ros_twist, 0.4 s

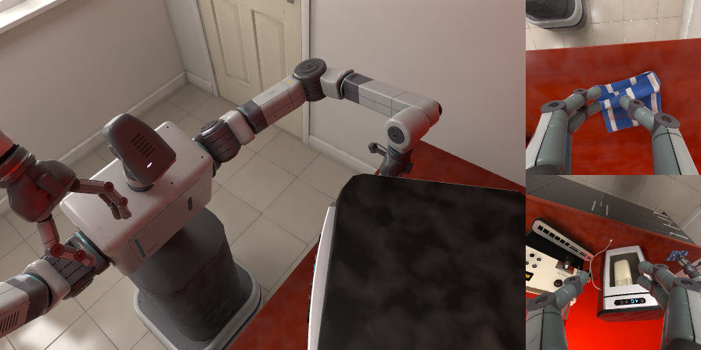R 339 -160 1362, 47 17 -87, -34 94 0, 69, tips 0 -44 146, 12 43 146, -12 43 147. L 556 469 977, 0 0 -100, 12 99 0, 25, tips 0 17 145, 12 -25 146, -12 -24 146. Camera 763 -191 1868, -46 42 -78, 75 65 -9

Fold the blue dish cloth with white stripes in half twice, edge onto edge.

right_twist: {linear: {x: 0.000, y: 0.000, z: 0.000}, angular: {x: 0.00, y: 0.00, z: 0.00}}
right_gripper: {position: 0.069}
right_thumb: {thumb_x: 0.000, thumb_y: 0.000, thumb_z: 0.000}
right_index: {index_x: 0.000, index_y: 0.000, index_z: 0.000}
right_middle: {middle_x: 0.000, middle_y: 0.000, middle_z: 0.000}
left_twist: {linear: {x: 0.009, y: 0.011, z: -0.003}, angular: {x: 0.01, y: -0.01, z: -1.59}}
left_gripper: {position: 0.025}
left_thumb: {thumb_x: 0.000, thumb_y: 0.000, thumb_z: 0.000}
left_index: {index_x: 0.000, index_y: 0.000, index_z: 0.000}
left_middle: {middle_x: 0.000, middle_y: 0.000, middle_z: 0.000}
